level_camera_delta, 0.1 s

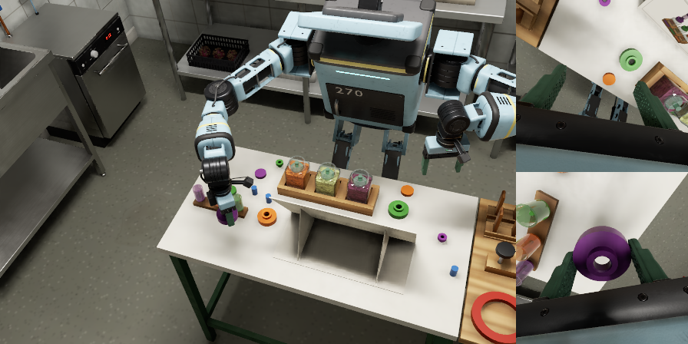R -235 1252 954, -1 100 0, 34 0 -94, 66. L 418 1169 1004, 0 100 0, -100 0 -1, 87. Base. Camera 1410, -8 74 66, 99 11 0

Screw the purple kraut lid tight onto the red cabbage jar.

R543453514500466500494 L500500500
